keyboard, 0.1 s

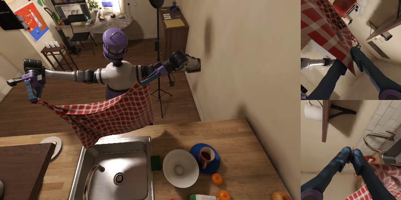R -541 433 381, 38 21 -90, -8 98 19, 1. L -62 464 490, -86 31 -41, 19 -54 -82, 2. Camera 1004, -5 78 63, 100 6 0

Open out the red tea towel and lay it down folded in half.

R> a1 f2 s1 i2 q1 l5 x1 L> x2
